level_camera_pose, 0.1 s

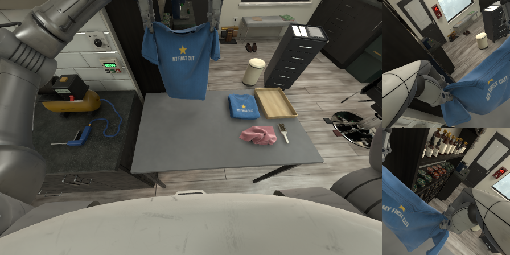R 85 224 643, -7 100 -2, -22 0 97, 0, tips 17 42 136, 24 56 136, 6 55 137, -12 52 132. L -164 224 630, 7 100 -1, -13 0 -99, 0, tips 17 -44 135, 24 -56 136, 8 -55 136, -11 -52 132. Base. Camera 680, 0 84 54, 100 0 0
R521556411493600498478500597000t500500500i500500500m500500500r500500500 L459556407507600499487500401000t500500500i500500500m500500500r500500500 B500500500

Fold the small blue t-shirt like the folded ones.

R521558417493600498478500598000t503528489i498485494m499489494 L459558414506600499488500401000t503474489i498516494m498509496r500499500
